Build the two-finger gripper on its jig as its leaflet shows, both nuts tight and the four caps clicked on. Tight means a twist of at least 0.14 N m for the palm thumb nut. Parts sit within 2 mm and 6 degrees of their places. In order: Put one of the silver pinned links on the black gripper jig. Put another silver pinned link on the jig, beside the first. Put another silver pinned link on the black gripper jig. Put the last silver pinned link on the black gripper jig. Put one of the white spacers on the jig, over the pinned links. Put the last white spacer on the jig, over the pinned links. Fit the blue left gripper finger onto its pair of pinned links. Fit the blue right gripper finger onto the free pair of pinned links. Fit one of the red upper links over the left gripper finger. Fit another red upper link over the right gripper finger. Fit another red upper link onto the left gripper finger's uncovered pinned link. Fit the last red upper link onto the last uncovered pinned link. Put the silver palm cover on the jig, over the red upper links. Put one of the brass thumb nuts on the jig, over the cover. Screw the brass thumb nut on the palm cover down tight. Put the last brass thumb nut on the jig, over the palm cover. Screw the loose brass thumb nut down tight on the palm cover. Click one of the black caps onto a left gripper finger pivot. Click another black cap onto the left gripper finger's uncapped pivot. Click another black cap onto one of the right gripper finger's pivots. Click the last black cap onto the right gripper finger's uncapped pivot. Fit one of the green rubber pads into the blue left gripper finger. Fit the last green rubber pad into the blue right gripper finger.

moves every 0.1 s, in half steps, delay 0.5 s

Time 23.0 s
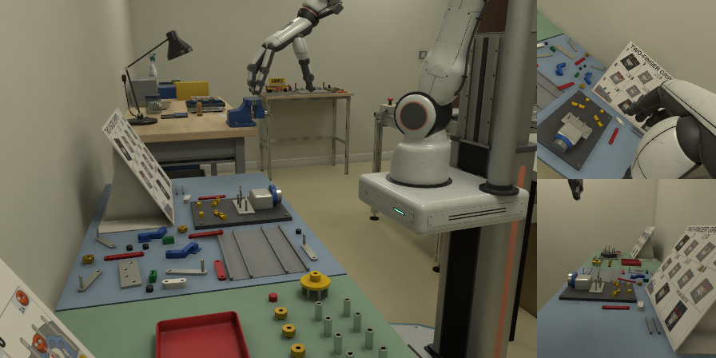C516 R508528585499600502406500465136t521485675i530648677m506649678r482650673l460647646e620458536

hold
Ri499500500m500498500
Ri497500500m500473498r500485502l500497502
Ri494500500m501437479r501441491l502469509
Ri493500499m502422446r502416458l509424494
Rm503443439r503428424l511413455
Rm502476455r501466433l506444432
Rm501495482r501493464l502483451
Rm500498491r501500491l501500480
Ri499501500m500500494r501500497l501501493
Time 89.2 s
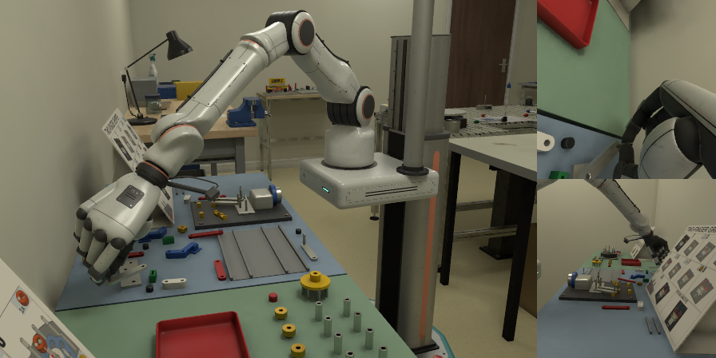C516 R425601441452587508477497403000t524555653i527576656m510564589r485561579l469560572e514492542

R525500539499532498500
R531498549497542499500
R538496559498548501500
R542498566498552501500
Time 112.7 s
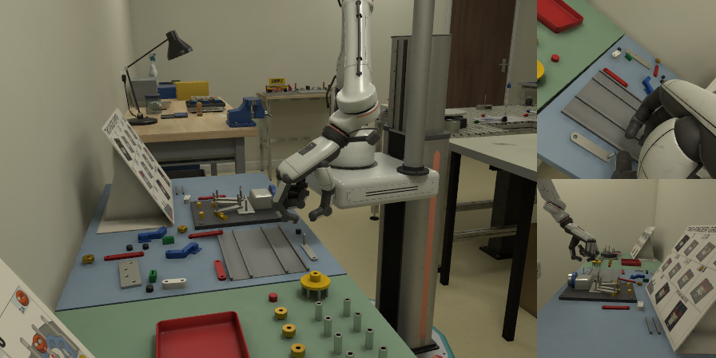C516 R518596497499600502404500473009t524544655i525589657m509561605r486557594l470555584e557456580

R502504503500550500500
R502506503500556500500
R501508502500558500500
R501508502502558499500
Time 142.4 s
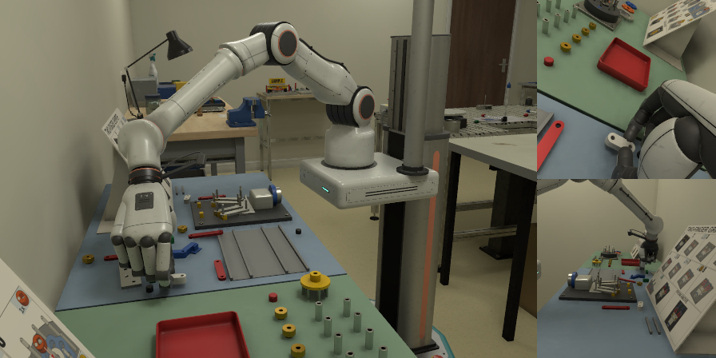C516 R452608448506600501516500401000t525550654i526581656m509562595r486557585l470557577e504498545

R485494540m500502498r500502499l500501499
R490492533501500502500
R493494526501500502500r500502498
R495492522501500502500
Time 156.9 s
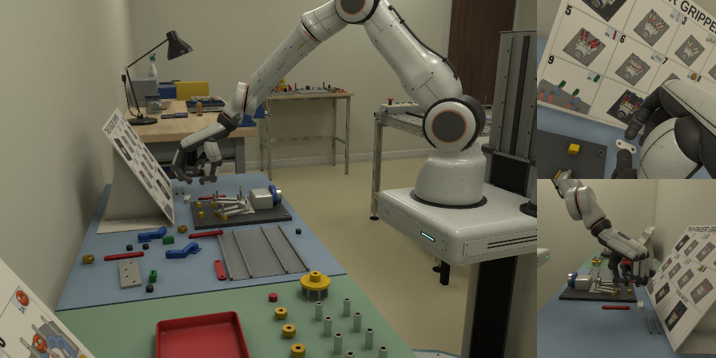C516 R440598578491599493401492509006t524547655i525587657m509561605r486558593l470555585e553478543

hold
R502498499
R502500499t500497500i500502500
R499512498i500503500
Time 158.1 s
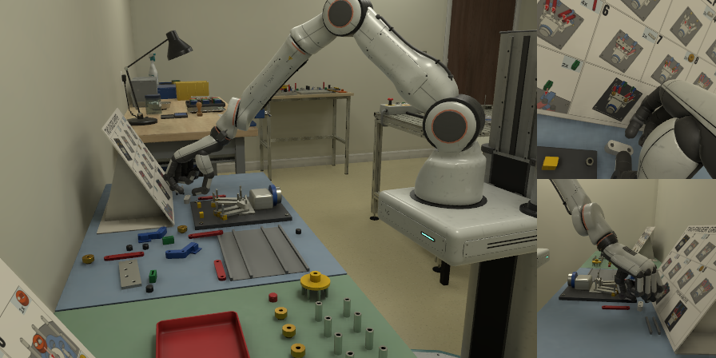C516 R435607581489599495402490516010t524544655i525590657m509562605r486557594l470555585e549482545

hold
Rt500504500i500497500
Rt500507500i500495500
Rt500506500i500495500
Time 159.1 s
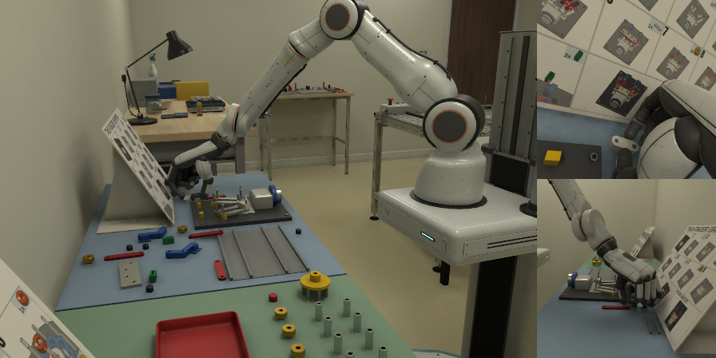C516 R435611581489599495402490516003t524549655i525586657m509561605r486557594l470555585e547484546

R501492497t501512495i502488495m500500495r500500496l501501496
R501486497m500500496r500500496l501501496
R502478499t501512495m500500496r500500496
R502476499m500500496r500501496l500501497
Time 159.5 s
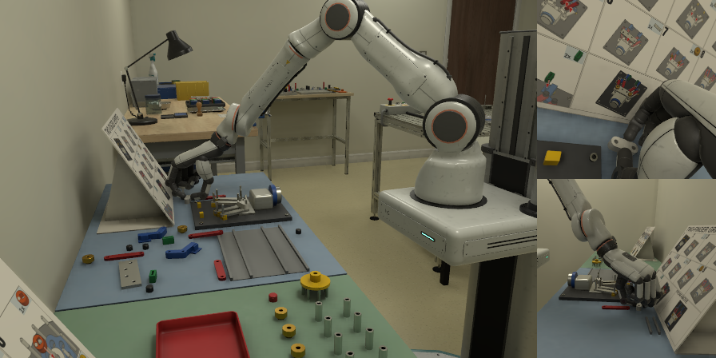C516 R435611581489599495402489516001t524550654i526583656m509561604r486557592l470555583e547484546

R502484499500498500500m500500496r499501496l500501497
R502494499m500500496r499501496l500501497
Rm500501496r499501497l500501497
hold
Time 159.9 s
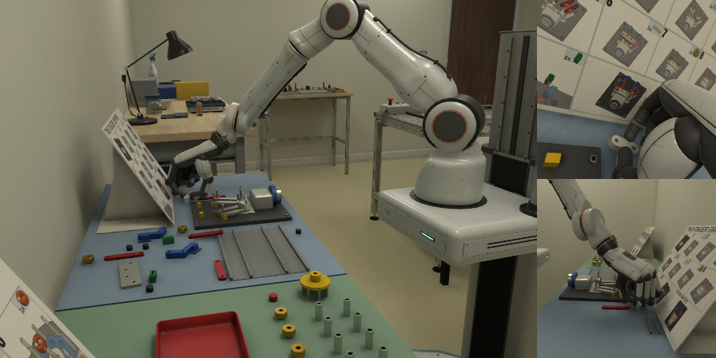C516 R435609581489599495402489516000t525550654i526582656m509562598r486557587l470556579e547484545

R503494498m500502498r500502498l500501498
R510482496
R521468492
R546460480500502500500m500501499r499502499l500501500
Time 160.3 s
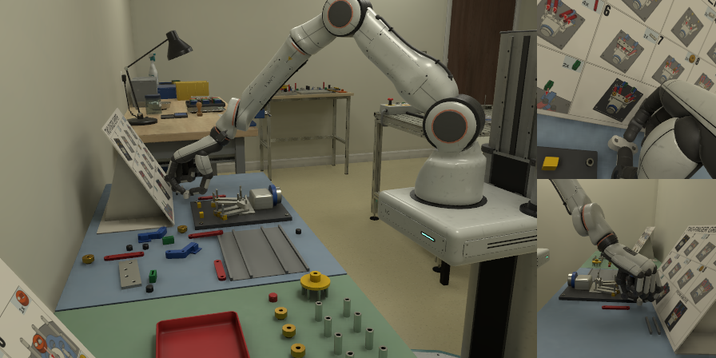C516 R435607581489599495402490516000t525550654i526582656m509562593r486558583l470558575e548482545

R572460468500504500500
R592464463499506498500
R601470462500506496500
R604476458500504496500
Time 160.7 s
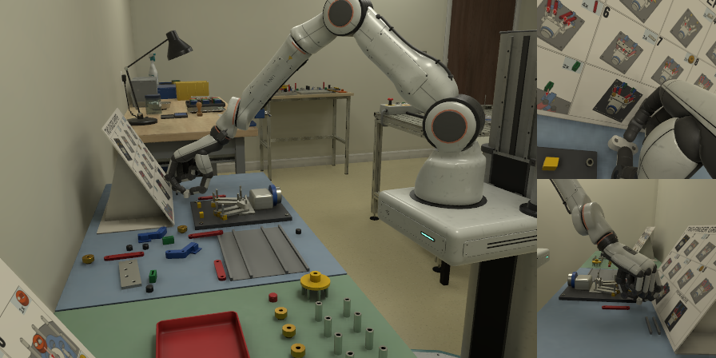C516 R436604580489599495402489516001t525550654i526582656m509564590r486559580l469559572e551480544

R600480455498504497500
R582486465
R561494473498502494500
R540504481
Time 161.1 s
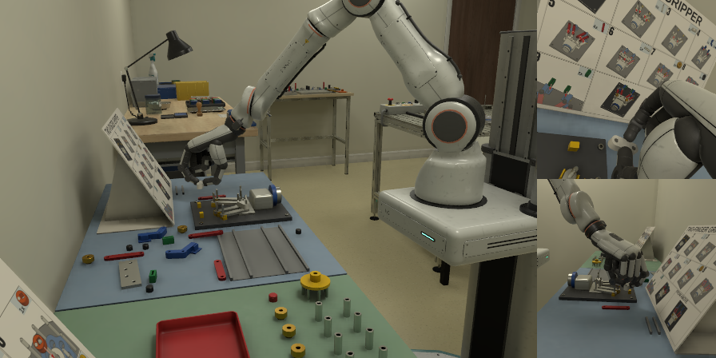C516 R452596574488599496403489519002t525550654i526582656m509564589r485561580l468560572e565467536

R526508486498500497500
R515510490
R507508496
hold
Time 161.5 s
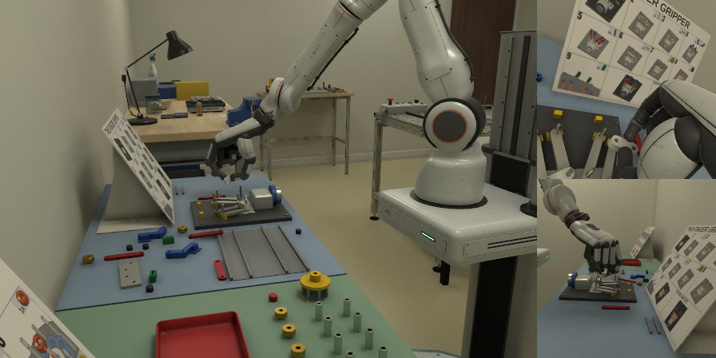C516 R470591567488599496403489522002t525550654i526582656m509564589r485561580l468560572e577460530

hold
hold
R501504497501502502500
R501508497500504504500
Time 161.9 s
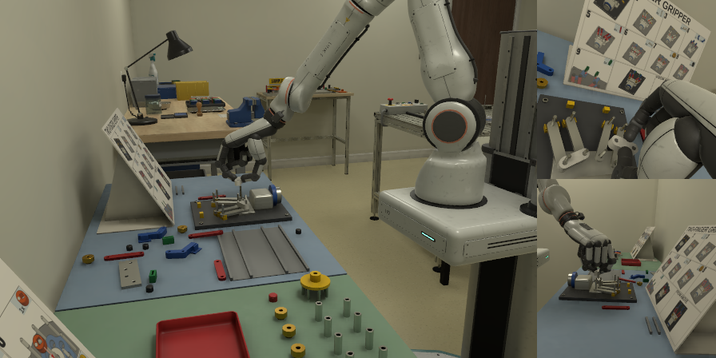C516 R476592564490599496403491523002t525550654i526582656m509564589r485561580l468560572e581459528

R502506499
R501504502
R500504500501500502500
R500504500
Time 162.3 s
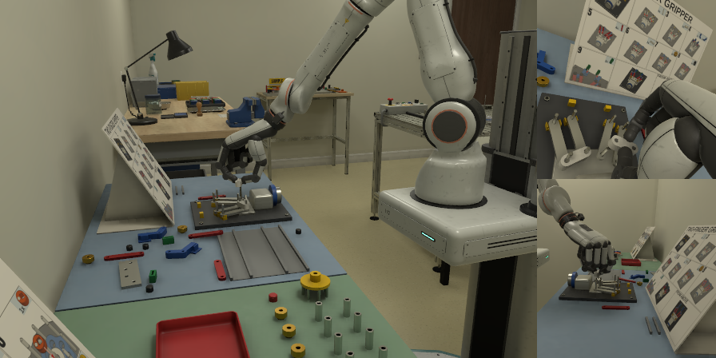C516 R476593564490599496403492523002t525550654i526582656m509564589r485561580l468560572e580459528

hold
R502500499
hold
hold
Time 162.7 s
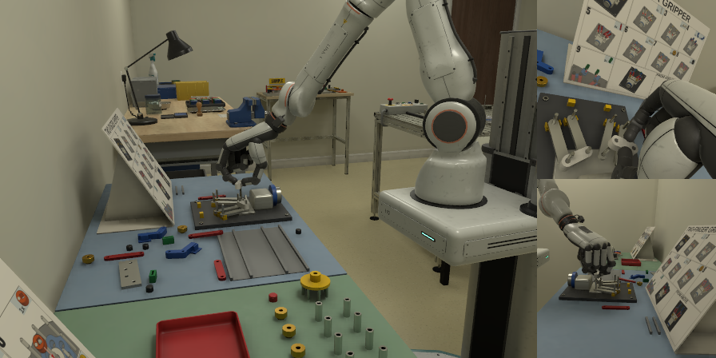C516 R476595564489599496404490525002t525550654i526582656m509564589r485561580l468560572e580459528

R502500499499500503500t501510496i502491495
R501504502498500504500t501508497i502492496
R501506502t501506498i501494497
R502508499
R502508499500504500500t500505498i500495498
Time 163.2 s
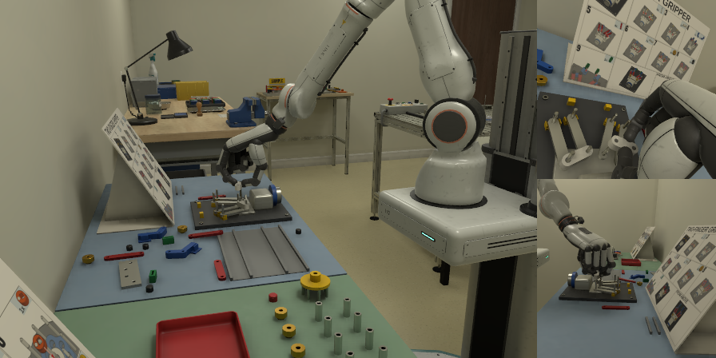C516 R476595564488599496404489525002t525550654i526582656m509564589r485561580l468560572e579459528

R500506500500506500500i501496498
R502502499500502500500t500504498
R502502499501494502500
R502500499501492502500
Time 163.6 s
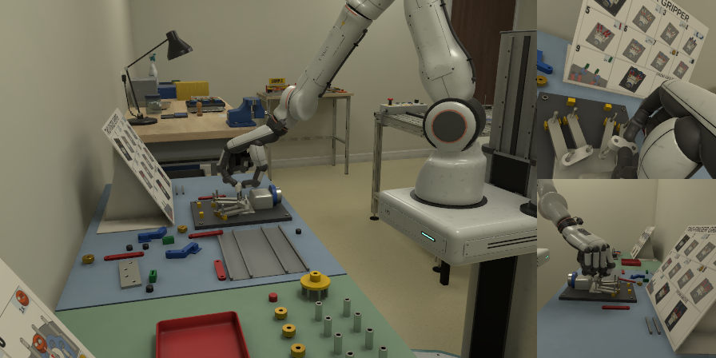C516 R476596564486599495404488525002t525550654i526582656m509564589r485561580l468560572e578460529

R502500499500494500500
R500500500500500500500
R500500500500508500500
R502500499500504500500t500504499
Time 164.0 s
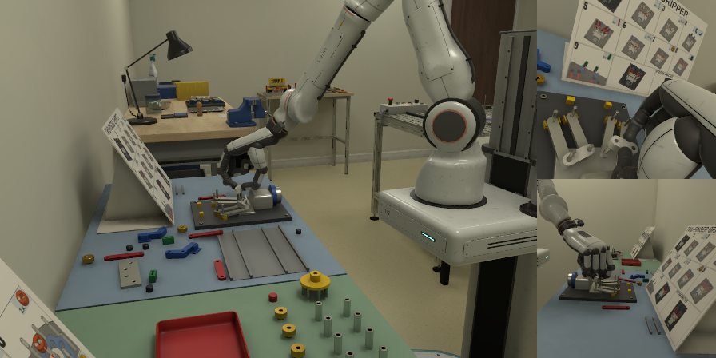C516 R476598564486599495405488527002t525550654i526582657m509564589r485561580l468560572e578460529

R502502499500496500500i500497499
hold
R502502499500500500500
R502502499500502500500
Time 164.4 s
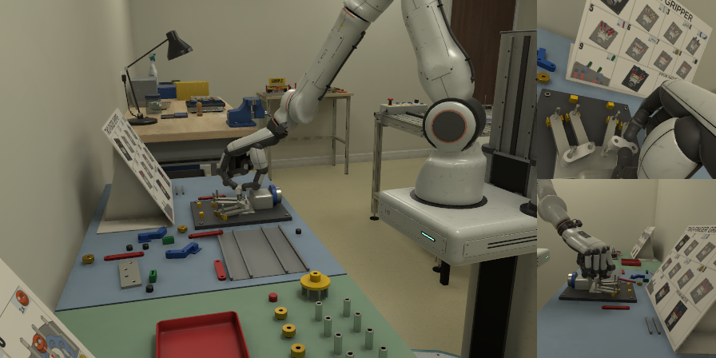C516 R476598564486599495404488525002t525550654i526582656m509564589r485561580l468560572e577460530

hold
hold
R502504499499500503500
R502506499500502504500
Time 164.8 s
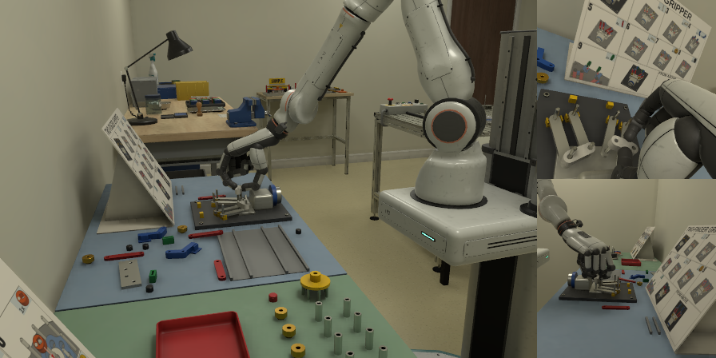C516 R476598564486599495404488524002t525550654i525583657m509564589r485561580l468560572e577460530

hold
hold
hold
Rt500501500i500498499
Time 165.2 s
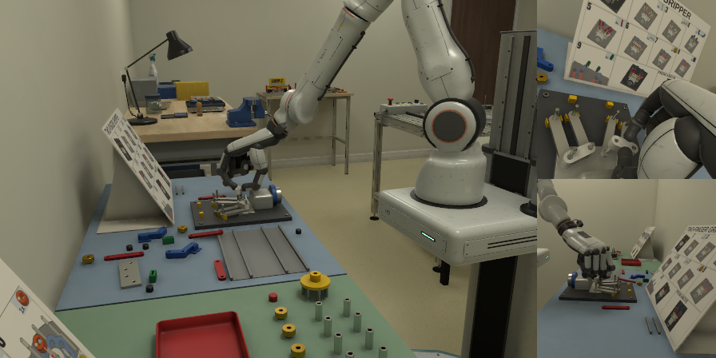C516 R476598564486599495404488525002t525550654i525583657m509564589r485561580l468560572e577460530

Rt500499500i500499500
Ri500501500
Rt500498500i500502500
Rt500497501i500502500
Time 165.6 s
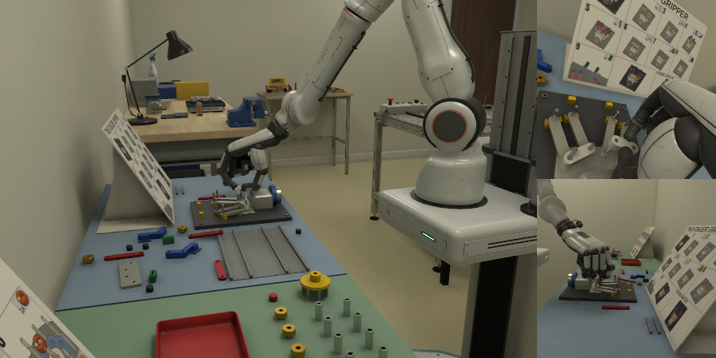C516 R476598564485599495404486526002t524550654i525583657m509564589r485561580l468560572e577460530

Rt500497501i500502500
hold
Rt500496502
R502496499
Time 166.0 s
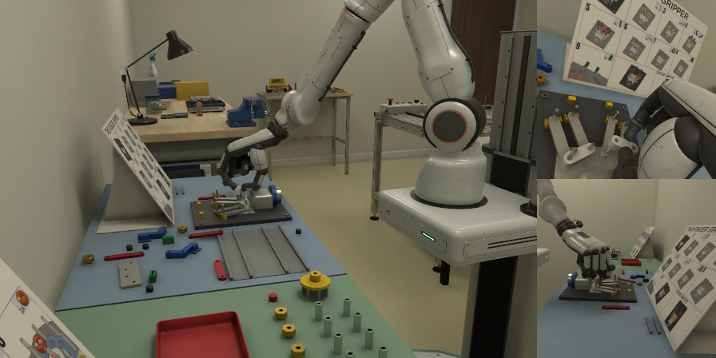C516 R476598564485599495404486526003t524550653i525584657m509564589r485561580l468560572e577460530

R502482499t500495503
R500458500t500496502
R497432502t500500501m500498505r500499502l500499502
R487428501500502500500t500502499m500499508r500499505l501497507
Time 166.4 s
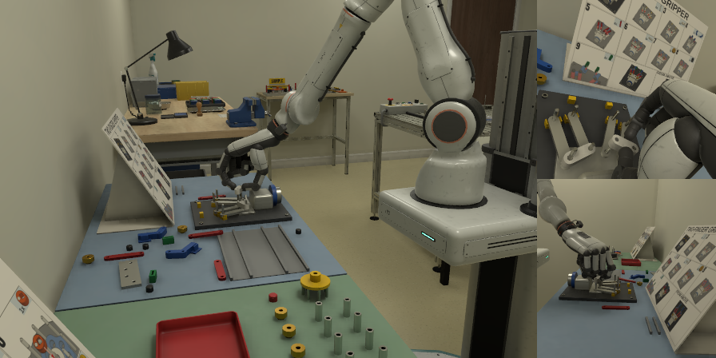C516 R476598564485599495404486526004t524550652i525586657m509564589r485561580l468560572e577460530

R462444500500506500500t500502499m500499508r501495507l501498505
R442460502500508500500i500500499m500500509r500498509l501498507
R439474501499508498500m500500503r500500505l500500504
R442488499500508500500m500500503r500501505l500500502
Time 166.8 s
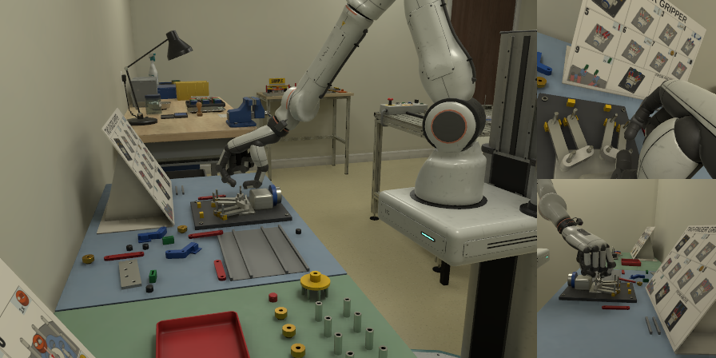C516 R476594564484599495404486526009t524545655i525587657m509564589r485561580l468560572e580459528

R447494498500508500500m500500503r500500503l501500502
R450496499500506500500r500500503
R447494498501506502500m500500503r500499502
R456496497501508502500m500500502l500499502
